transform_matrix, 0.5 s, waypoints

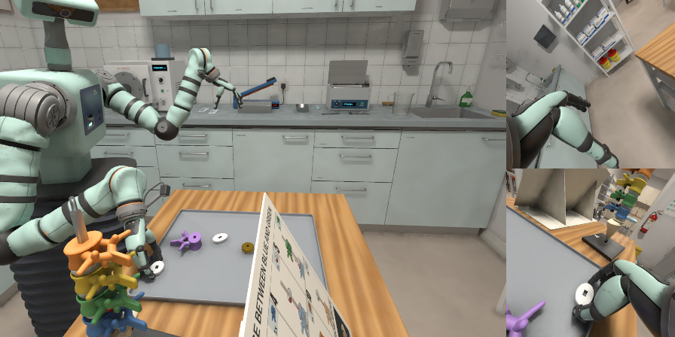R 296 -439 867, 37 -6 -93, -18 -98 -1, 27, tips 13 13 105, 13 68 106, 5 37 62. L 535 167 1109, 0 0 -100, -100 0 0, 81, tips 13 10 103, 18 -89 104, 3 -90 105. Base. Camera 417 -988 1305, 17 91 -37, 98 -19 -1
right matrix: 0.912 -0.184 0.367 0.296 -0.175 -0.983 -0.058 -0.439 0.371 -0.011 -0.928 0.867; gripper: 0.027; thumb: 0.013 0.013 0.105; index: 0.013 0.068 0.106; middle: 0.005 0.037 0.062
left matrix: 0.000 -1.000 -0.002 0.535 -1.000 0.000 0.002 0.167 -0.002 0.002 -1.000 1.109; gripper: 0.081; thumb: 0.013 0.010 0.103; index: 0.018 -0.089 0.104; middle: 0.003 -0.090 0.105
base: 0.000 0.000 0.000

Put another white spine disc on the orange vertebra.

right matrix: 0.912 -0.184 0.367 0.297 -0.176 -0.983 -0.056 -0.439 0.371 -0.013 -0.929 0.866; gripper: 0.009; thumb: 0.013 0.019 0.104; index: 0.013 0.062 0.105; middle: 0.005 0.037 0.056
